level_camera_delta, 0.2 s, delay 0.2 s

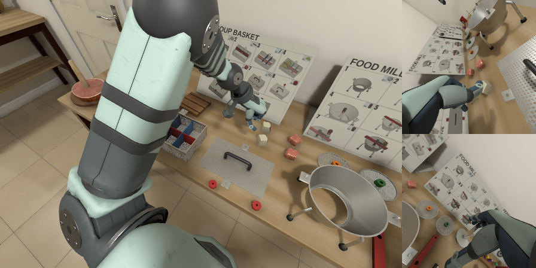R 500 290 104, 0 100 0, 61 0 79, 81, tips 13 -10 103, 18 89 104, 3 89 105, -11 90 102. L 171 438 393, 0 99 12, -100 -1 8, 0, tips 49 -48 91, 17 -32 57, 4 -32 58, -10 -40 98. Base. Head 38 52. Camera 547, 0 79 61, 100 0 0

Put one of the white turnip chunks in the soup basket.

R500500499500500500500t500500500 L562536495501491499500t500500500m500500500r500501499 B500500500
